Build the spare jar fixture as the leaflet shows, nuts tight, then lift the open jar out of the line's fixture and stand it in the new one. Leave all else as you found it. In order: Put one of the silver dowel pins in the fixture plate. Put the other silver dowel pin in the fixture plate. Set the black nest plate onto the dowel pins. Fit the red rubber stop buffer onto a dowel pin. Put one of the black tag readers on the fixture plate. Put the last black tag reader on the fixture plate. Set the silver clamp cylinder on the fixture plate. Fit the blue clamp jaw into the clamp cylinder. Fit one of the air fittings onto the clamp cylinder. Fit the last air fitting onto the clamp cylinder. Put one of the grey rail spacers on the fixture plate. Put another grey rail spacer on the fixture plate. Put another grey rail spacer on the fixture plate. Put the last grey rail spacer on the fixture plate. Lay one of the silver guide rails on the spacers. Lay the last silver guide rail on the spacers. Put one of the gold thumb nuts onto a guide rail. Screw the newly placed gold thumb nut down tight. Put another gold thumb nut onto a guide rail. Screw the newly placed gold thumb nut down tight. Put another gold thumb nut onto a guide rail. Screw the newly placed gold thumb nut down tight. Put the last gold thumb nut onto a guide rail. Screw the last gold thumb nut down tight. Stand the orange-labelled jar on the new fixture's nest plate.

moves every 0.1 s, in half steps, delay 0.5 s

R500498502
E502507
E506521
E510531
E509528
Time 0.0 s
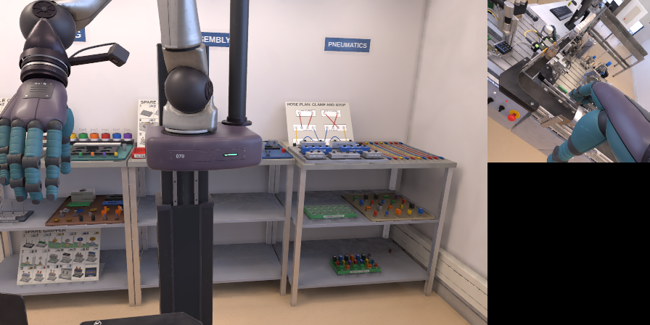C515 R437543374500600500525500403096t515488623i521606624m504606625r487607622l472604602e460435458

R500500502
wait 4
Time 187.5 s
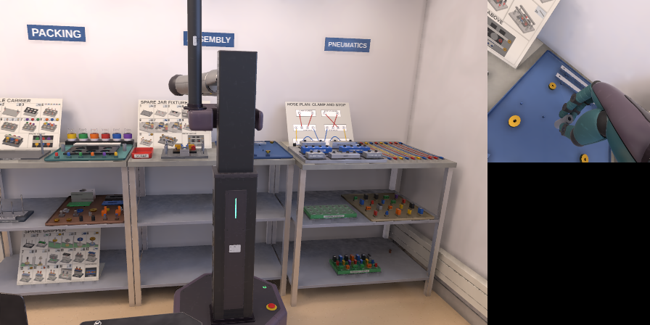C515 R493587749500600502485498599006t514535624i524555626m506558625r490542556l478542551e419528693

R380500439e477460324
R410504454e489470365
R438508468e496482406
R467508481t503511497i497492497m500496499e500492447
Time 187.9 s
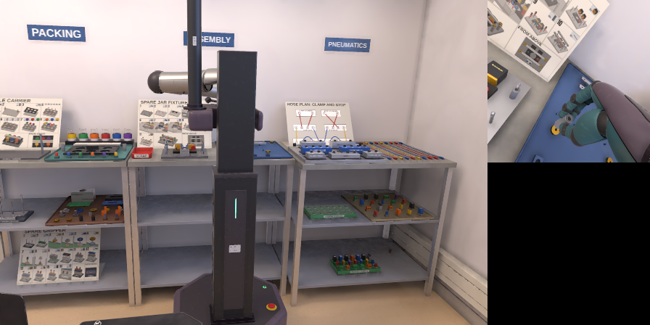C515 R469588737500600503484497599006t514535624i525555626m506558624r490542556l478542551e404523663

Rt503509498i498493497m500497499e500498474
Ri498493497
Rt503510497
hold
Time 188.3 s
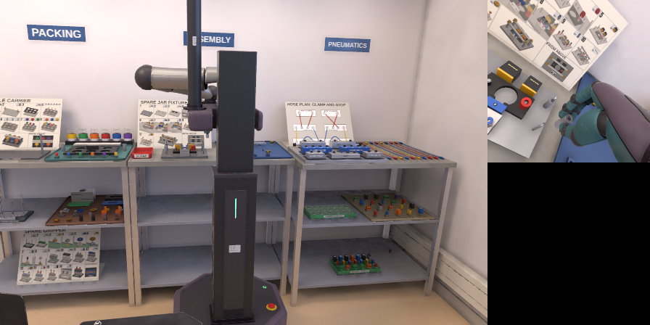C515 R452588729500600502485498599006t514535624i525555626m506557624r490542556l478542551e401518640

R502500500502500500500
hold
hold
R502498498
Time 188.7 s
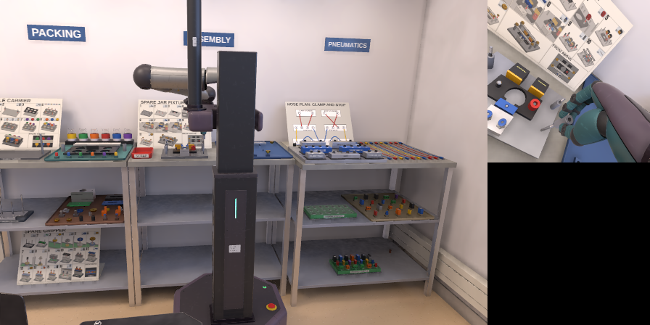C515 R450589728500600502484498599006t514535625i524555626m506558625r490542556l478542551e401517637

hold
R500502498498500502500
R500508498497500504500
R500512498
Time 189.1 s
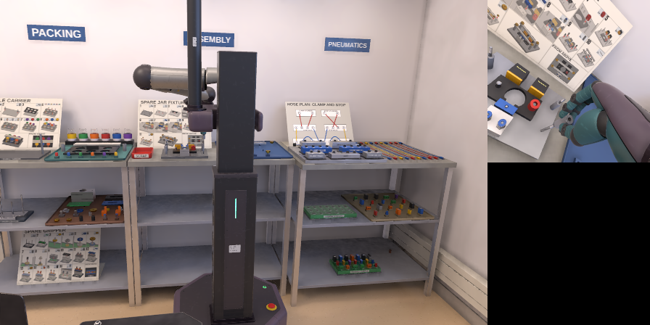C515 R450589728500600503484497599006t514535625i524555626m506558625r490542556l478542551e401518636

R500512498
R500512498
R502512498
R502512498
R502512500
R502512500
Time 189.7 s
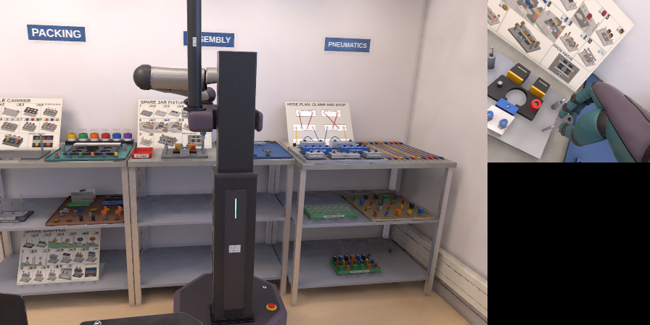C515 R450590728498600502484498599006t514535625i524555626m506558625r490542556l478542551e401518637

R502512498
R504512499
R502512498
R502510498
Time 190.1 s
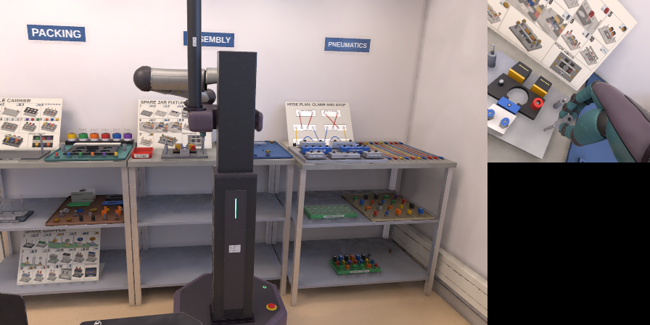C515 R449592728498600502484498599006t514535625i524555626m506558625r490542556l478542551e401520637

R502510498
hold
hold
hold
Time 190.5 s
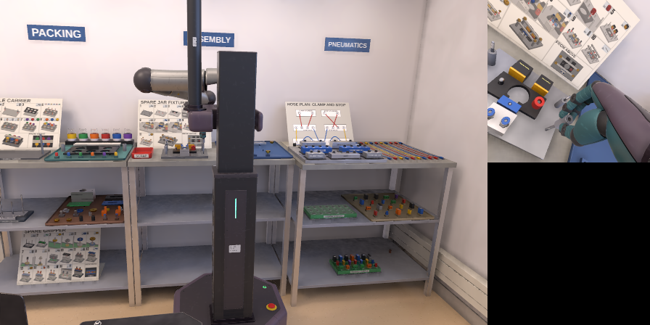C515 R450594728498600502484498599006t514535625i524555626m506558625r490542556l478542551e401522638

R502500500
hold
hold
hold
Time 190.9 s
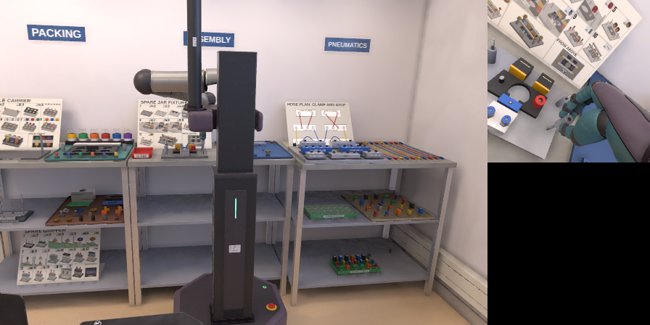C515 R450596728498600502484498599006t514535625i524555626m506558625r490542556l478542551e401523638

R502504498
R502510498
R502520498
R502528498
R502536498
R502540498
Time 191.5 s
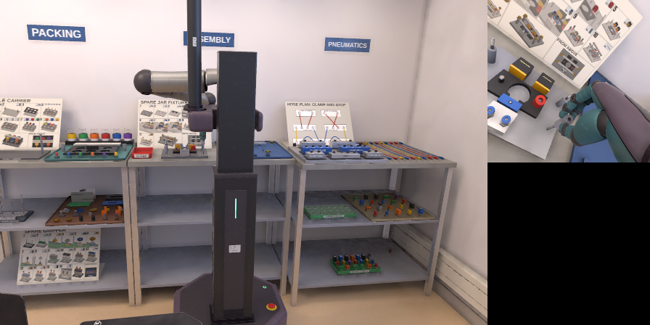C515 R450596728498600502485498599006t514535625i524555626m506558625r490542556l478542551e401523638

R502542498
R502540498
R502532500
R502524498
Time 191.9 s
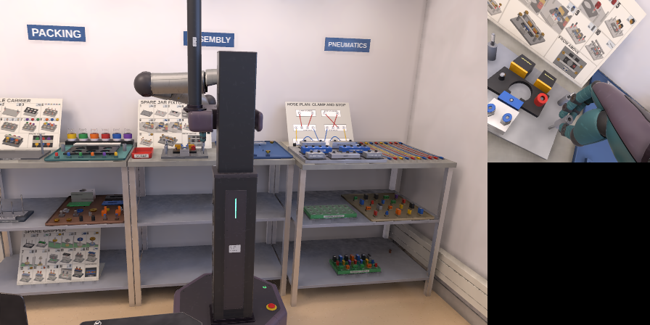C515 R450600728498600502484498599006t514535625i524555626m506558625r490542556l478542551e401526638

hold
hold
hold
hold
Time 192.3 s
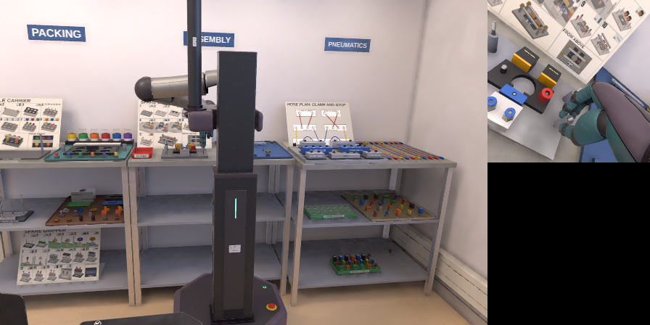C515 R450607728498600502484498599006t514535625i524555626m506558625r490542556l478542551e402531638

Rt503507498i498494498m500498499
R502498498t501502500i499498500m500499500
R502496498t500499500i500501500m500501500
R502494498t500497500i500503500m500503500
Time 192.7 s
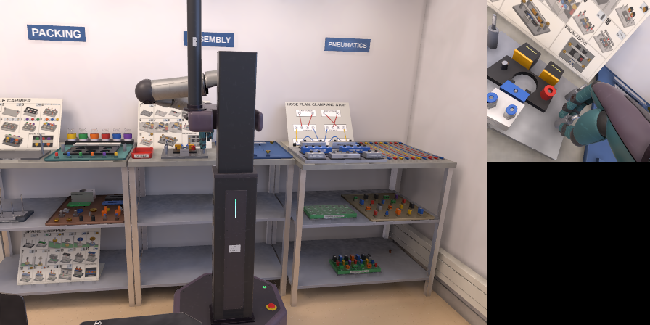C515 R450608728498600502484498599006t514535624i524555626m506558625r490542556l478542551e402532638

R502482500t500495499i500505499m500505499
R504466503t500499500m500501500r500499502l500499501
R512436514t500494500i500509500m500507500r500498503l500500502
R525414534t501491500i500511500m500509500r500499506l500500503
R552422573498500500500t501492500i500509500m500509500r500500504l500499503
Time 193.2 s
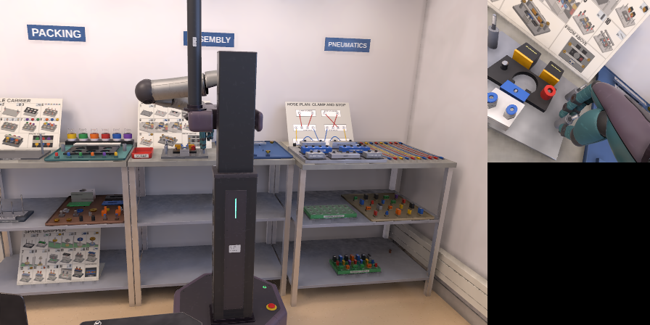C515 R450608728498600502484498599010t514533625i524557626m506559625r490542556l478542551e402532638

R576444609r500500503l501498505
R596470636r500500502e536514688
R606486650r500500502l501499503
R610494653r500500502
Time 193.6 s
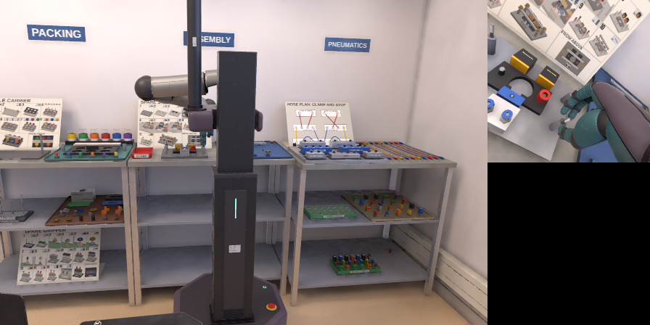C515 R451600730498600502484498599025t514527625i524566626m506567625r490541560l478541553e401527641

R610498653500500500500r500500502l500500502
R610498653l500500501e595518658
R610498655500500498500r500499501e607518646
R610498655e615514633
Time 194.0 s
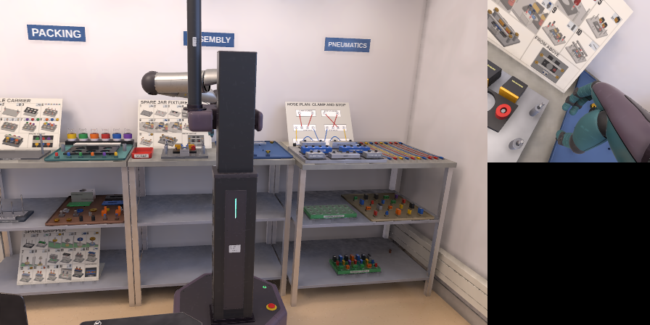C515 R463593749498600501484499599034t515522625i524571625m506572625r490541563l479539558e405526667

R608500654e625510622
R608504652e635510612
R606512650e646516602
R594534636
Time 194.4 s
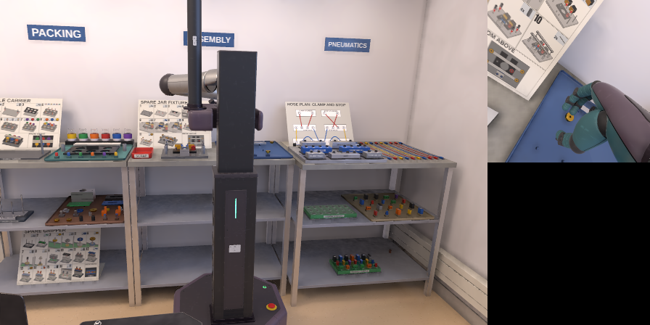C515 R480593774499600500484500599034t515522625i524571625m506572625r490541565l478539559e420528695

R580554613
R553560577
R528556543502502500500
R509536520
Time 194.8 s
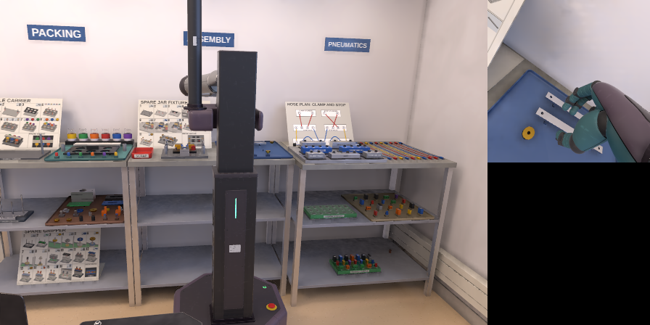C515 R497594798499600499484501599034t515522625i524571625m506572625r490540566l478539559e441530714

R501520506
hold
R500502500
hold
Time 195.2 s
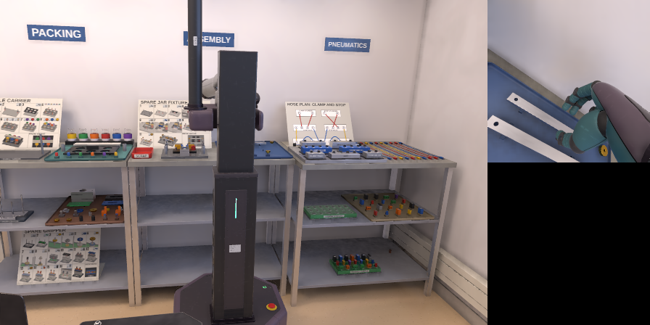C515 R508602813499600499484501599034t515522625i524571625m506572625r490540566l478539559e459534722

hold
R500508498
R500520498
R500538498e510528498
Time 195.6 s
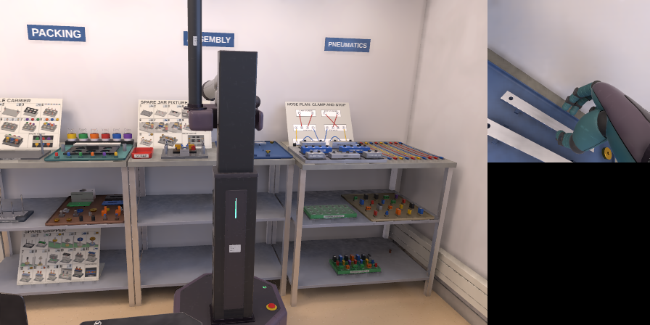C515 R508605814500600500485500599034t515522625i524571625m506572625r490540566l478539559e460535722

R500552498
R500552498
R500542498
R500526498
hold
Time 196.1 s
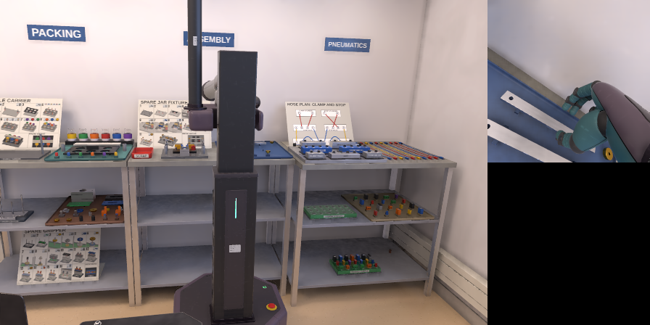C515 R508607814500600500485500599034t515522625i524571625m506572625r490540566l478539559e460536722

hold
Rt500506500i500495500m500496500
R500500498
Rt500505500i500495500m500496500
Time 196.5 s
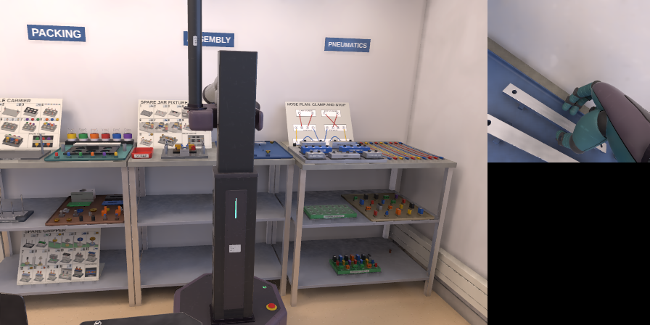C515 R508615814499600500485500599034t515522625i524571625m506572625r490540566l478539559e462541722

Rt500505500i500495500m500496500
Rt500505500i500495500m500496500
Ri500494500m500496500
Rt500500499i500494500m500496500
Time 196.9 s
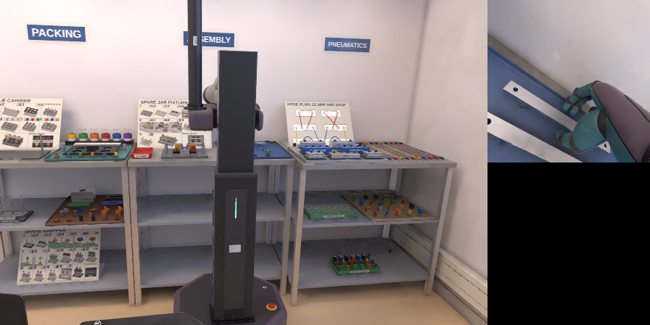C515 R508616814500600500485500599029t515525625i524569625m506570625r490540566l478539559e462541722

Rt500499500i500499500m500496501
Rm500496500
Rm500495500
Rt500504499i499496499m500498499
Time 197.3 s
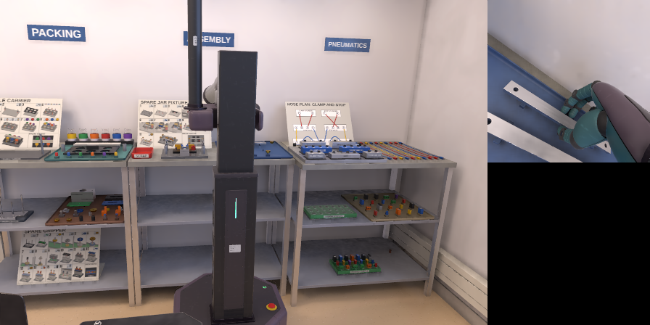C515 R508616814500600500485500599018t515531625i524562626m506564625r490540566l478539559e462541722

Rt501511497i499493498m500496498r500501499l500500499
Rt502517494i498491497m500494496r500500497l501500497
Rt502518494m500493496
Ri498491497m500492497r500500497l501501497
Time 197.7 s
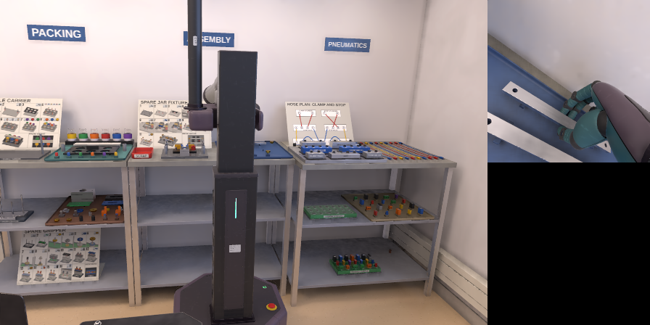C515 R508616814500600500485500599016t515529625i524561626m506560626r490540566l478539559e462541722

Rr500500497l501500498
R502500498l500500498
Rt501517495r500500497l500500498
R500498498
R500498498i499491497r500501497l500501498
